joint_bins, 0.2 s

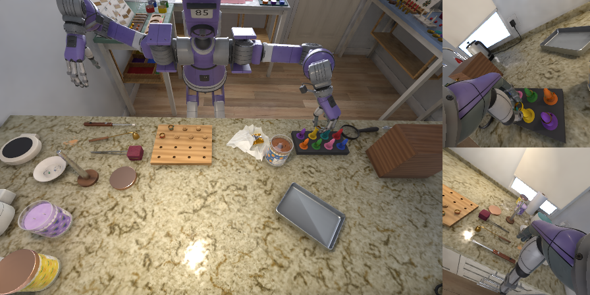R joints 111 119 -36 121 109 -87 18, 297 -437 207, 0 0 -100, 99 -12 0, 96, tips 15 -12 123, 21 106 124, 4 106 125, -13 107 122. L joints 131 87 -80 109 65 -87 56, 481 473 87, 0 0 -100, -80 -60 0, 14, tips 14 -32 124, 24 -63 125, 6 -59 126, -10 -43 56. Torso joints 331. Base. Camera 1003 16 694, -57 6 -82, 5 100 4

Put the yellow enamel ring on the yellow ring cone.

128 128 128 128 128 128 128 255 128 128 128 128 128 128 128 128 128 128 128 128 124 130 126 130 126 134 131 0 128 128 128 128 128 128 128 128 128 128 128 128 128 128 128 128
